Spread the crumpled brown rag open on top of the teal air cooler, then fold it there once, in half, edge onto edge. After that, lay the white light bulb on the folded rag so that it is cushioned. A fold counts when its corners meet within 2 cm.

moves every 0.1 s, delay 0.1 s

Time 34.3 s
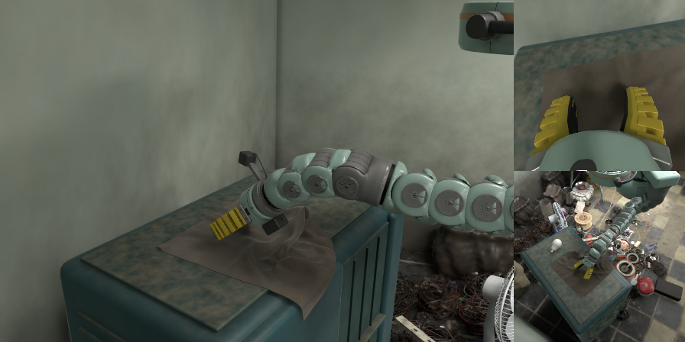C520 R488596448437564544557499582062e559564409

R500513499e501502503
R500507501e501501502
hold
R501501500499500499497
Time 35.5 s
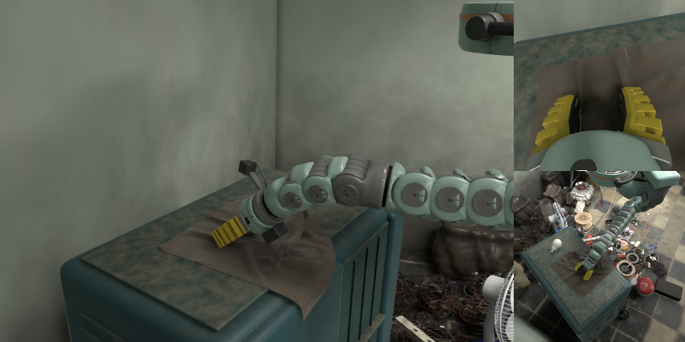C520 R488599448437564543556500583058e560564410

R500502500500500500497
R500501500500500500495
R497501502500501501500
R493502505502502503500e494497503
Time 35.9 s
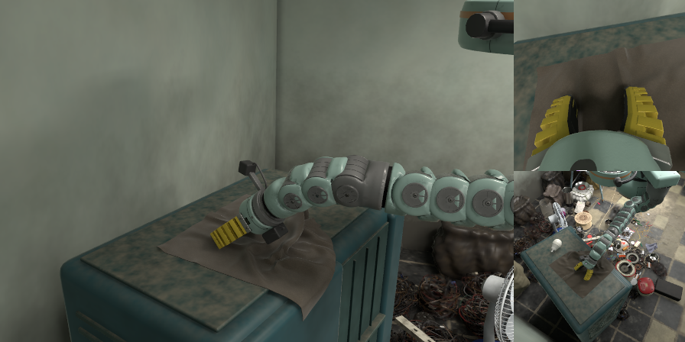C520 R488599448437564544556499583061e560564410

R489502508503502504500e491493505
R488502509503502504500e489494503
R489502510503503504500e487501502
R489503509503503505500
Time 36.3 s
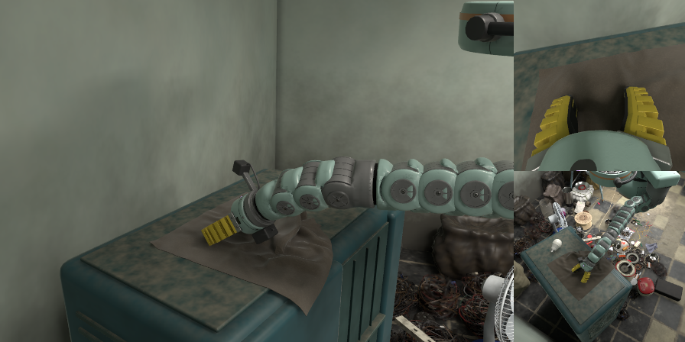C520 R483599452435558549560499580062e555562411

R488503509503503505500
R488504509503503504500
R490500508504502505500
R494495505504502506500
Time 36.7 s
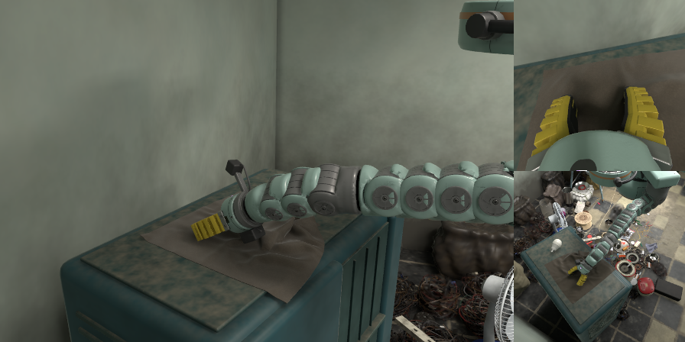C520 R478599456433551554562500578062e550564410

R500486502505502505500
R507475500504503505500e512511493
R515472500502506505500e514508491
R525476502498510501500e512504488
